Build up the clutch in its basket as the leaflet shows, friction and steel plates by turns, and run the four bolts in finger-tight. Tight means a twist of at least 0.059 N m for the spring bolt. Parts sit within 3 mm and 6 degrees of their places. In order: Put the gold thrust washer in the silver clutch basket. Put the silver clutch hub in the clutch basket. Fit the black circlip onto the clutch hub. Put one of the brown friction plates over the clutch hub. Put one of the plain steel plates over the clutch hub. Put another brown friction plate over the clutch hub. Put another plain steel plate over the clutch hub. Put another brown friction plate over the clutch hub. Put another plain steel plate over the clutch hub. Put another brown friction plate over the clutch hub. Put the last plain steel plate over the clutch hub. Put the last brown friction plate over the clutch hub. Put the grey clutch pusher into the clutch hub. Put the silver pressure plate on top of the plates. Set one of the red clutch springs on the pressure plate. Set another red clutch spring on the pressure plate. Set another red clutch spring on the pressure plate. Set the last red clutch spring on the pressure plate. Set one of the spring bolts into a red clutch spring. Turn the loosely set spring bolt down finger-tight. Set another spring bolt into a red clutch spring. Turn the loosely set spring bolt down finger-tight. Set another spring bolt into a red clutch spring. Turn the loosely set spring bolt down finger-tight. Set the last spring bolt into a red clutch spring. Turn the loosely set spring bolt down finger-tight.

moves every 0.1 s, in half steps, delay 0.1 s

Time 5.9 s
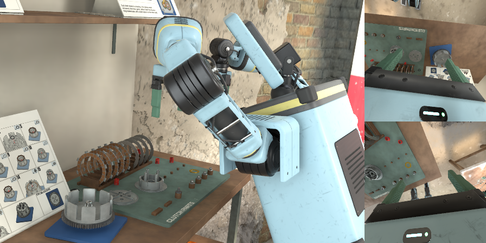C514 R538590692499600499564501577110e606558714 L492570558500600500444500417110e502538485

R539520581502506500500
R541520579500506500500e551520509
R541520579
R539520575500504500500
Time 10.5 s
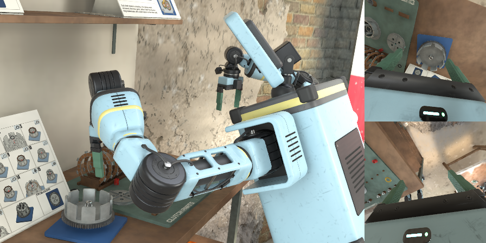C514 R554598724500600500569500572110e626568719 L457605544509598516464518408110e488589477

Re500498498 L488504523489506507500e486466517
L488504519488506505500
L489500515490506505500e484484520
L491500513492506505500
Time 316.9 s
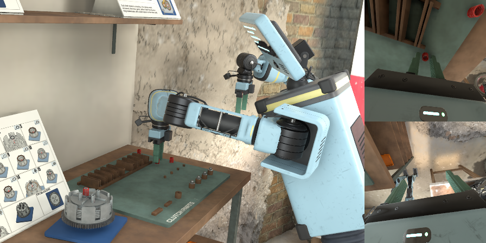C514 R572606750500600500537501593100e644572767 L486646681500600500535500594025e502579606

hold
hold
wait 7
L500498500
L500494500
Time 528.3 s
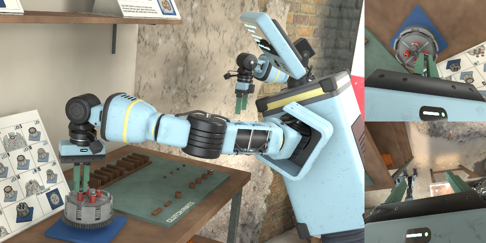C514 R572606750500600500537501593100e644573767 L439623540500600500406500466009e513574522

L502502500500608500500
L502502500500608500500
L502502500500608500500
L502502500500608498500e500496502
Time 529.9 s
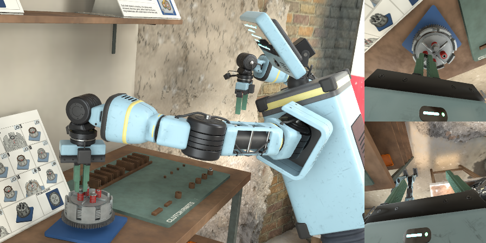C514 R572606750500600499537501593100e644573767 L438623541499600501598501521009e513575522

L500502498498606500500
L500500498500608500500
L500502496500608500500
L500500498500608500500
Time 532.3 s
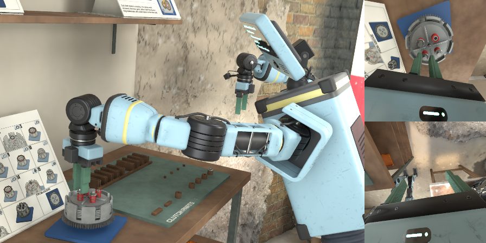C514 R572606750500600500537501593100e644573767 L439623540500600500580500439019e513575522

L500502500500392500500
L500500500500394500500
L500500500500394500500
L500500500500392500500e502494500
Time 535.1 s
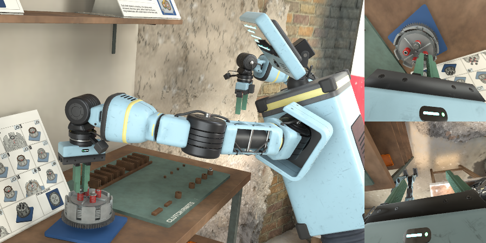C514 R572606750500600500537501593100e644572767 L439623540501600500413501451009e513574523

hold
L500502500
L500502500500512500500
L500502500500534500500
L500502500500560500500e502496500
L500502500500586500500
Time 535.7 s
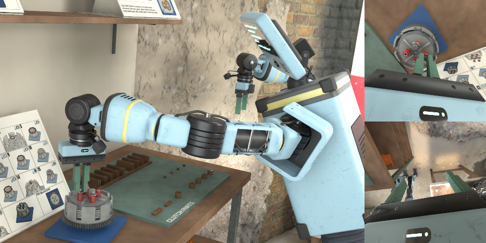C514 R572606750500600500537501593100e644572767 L439623540501600500410500457009e513575523

L500502500500604500500
L500502500500608500500
L502502500500608500500
L502502500500608500500e502498498
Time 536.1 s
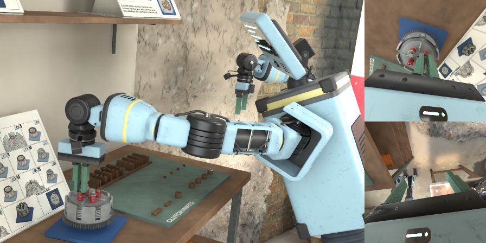C514 R572606750500600500537501593100e644572767 L439623540500600499405500531009e513574523

L502502500500606500500
L502502500500606500500
L502502500500608498500
L502502500500608498500
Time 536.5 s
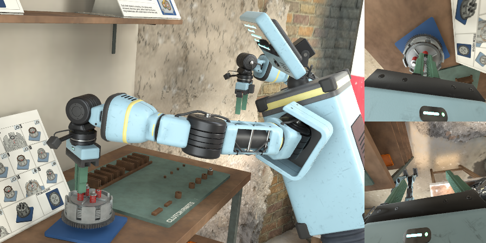C514 R572606750500600499537501593100e644572767 L438623540499600500456500590009e514575522

L502502500500608498500
L502502498500608500500e502496500
L502502498500608500500
L502502498500608500500
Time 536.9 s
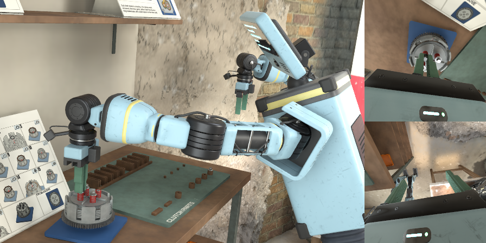C514 R572606750500600500537501593100e644572767 L438623540499600500525500597009e513575522

L502502498500606498500
L502502498500606498500
L502502498500608500500
L502502496500608500500
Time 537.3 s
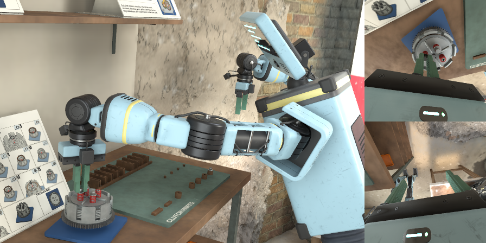C514 R572606750500600500537501593100e644572767 L438623541500600501591500540009e513575522

L502502496498606500500e500496500
L500502498498608500500
L500502498498608500500
L500502498500608500500
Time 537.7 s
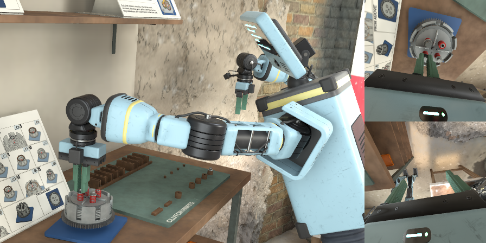C514 R572606750500600500537501593100e644572767 L439623541500600501592500462009e514575522

L500502498500606500500
L500502498500608500500
Re500502500 L500500498498596500500e500494502
L500500498498574500500
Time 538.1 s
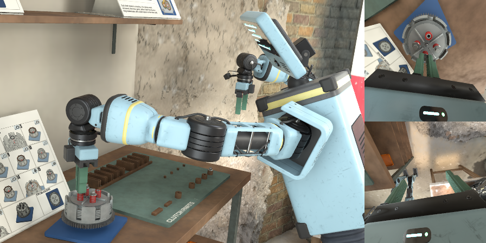C514 R572606750500600499537501593100e644572767 L439623540500600501536501407009e513576522

L500500498500546500500
L500502500500520500500
hold
hold
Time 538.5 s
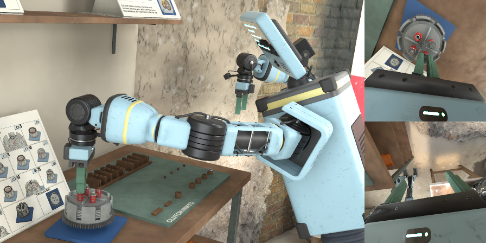C514 R572606750500600500537501593100e644572767 L439623540500600500499500400009e514575522

L500500500500500500515
L500500498500500500510
hold
L500500500
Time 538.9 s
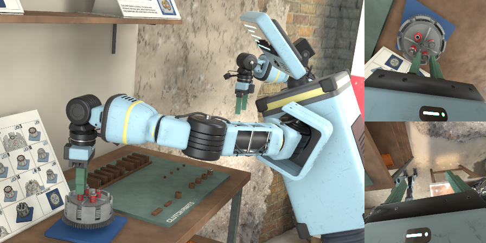C514 R572606750500600500537501593100e644572767 L439623540500600500499500400024e514575522

L500500502500496500500
L500500502500478500500
L498500500500454500500
L500500500500426500500
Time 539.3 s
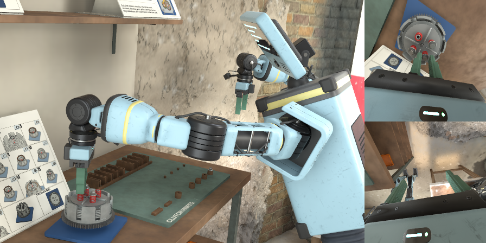C514 R572606750500600500537501593100e644572767 L439623540500600500506500400019e514575522

L500500500500404500500
L500500500500396500500
Re500502500 L500500500500392500500e500494502
L500500500500392500500
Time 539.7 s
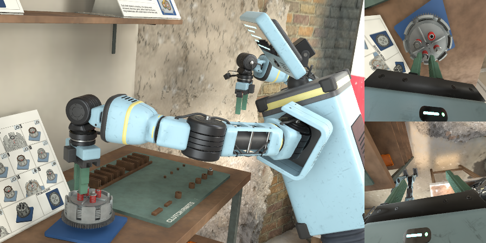C514 R572606750500600500537501593100e644572767 L439623540500600500566500425019e513576522

L500500500500392500500
L500500500502392500500
L500500500500392500500
L500500500500392500500
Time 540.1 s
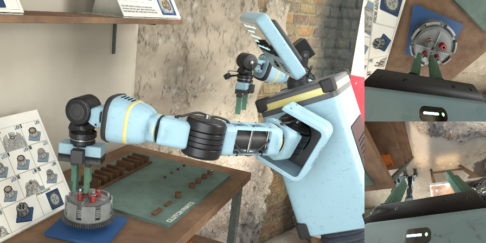C514 R572606750500600500537501593100e644572767 L439623540500600500600500495019e513575522

L500500500500394500500e502494500
Re498504500 L500500500500394500500
L500500500500392500500e502496500
L502502500500392500500
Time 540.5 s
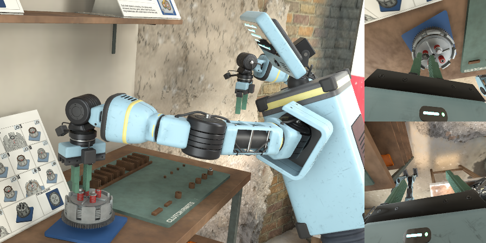C514 R572606750500600500537501593100e644572767 L439623540500600500573500568019e513575522

L500496502500392502500
L500504498498392500500
L498500500500394500500
L500500500500394500500e500494502
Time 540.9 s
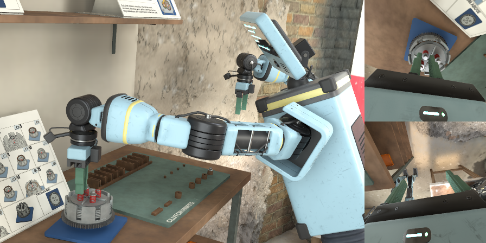C514 R572606750500600499537501593100e644572767 L439623540500600500501500600019e514575522

L500500500500392500500
L500500500500392500500
L500500500500392500500
L500500500500392500500
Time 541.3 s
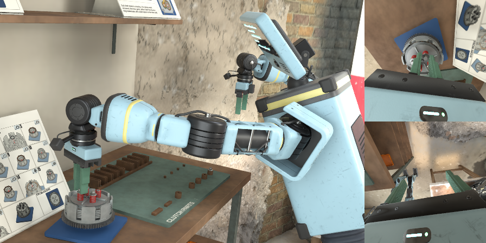C514 R572606750500600500537501593100e644572767 L439623540500600500428500570019e513574522

L500500500500392500500
L500500500500392500500e500494502
L500500500500396500500
L500500500500416500500
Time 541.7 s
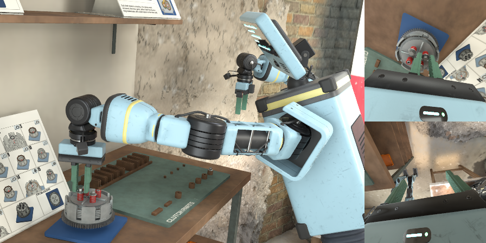C514 R572606750500600500537501593100e644572767 L439623540500600500400500496019e514574522

L500502498500440500500
L500500498500468500500
L500500500500488500500
hold
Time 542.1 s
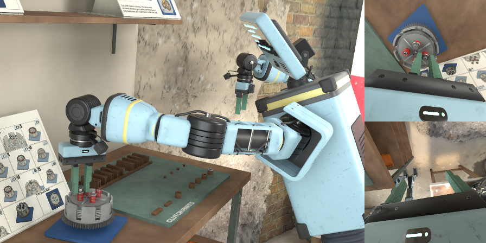C514 R572606750500600500537501593100e644572767 L439623540500600500413500451019e514574522

hold
L500500500500502500481
hold
L500500500
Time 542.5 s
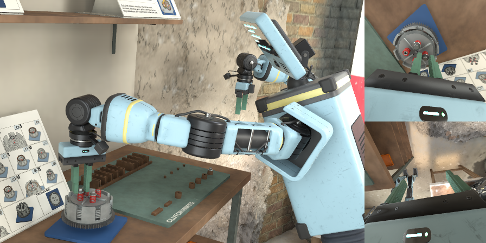C514 R572606750500600500537501593100e644572767 L439623540500600500413500451015e514574522

hold
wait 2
L500500500500502500500
L500500500500520500500
L500500500500542500500
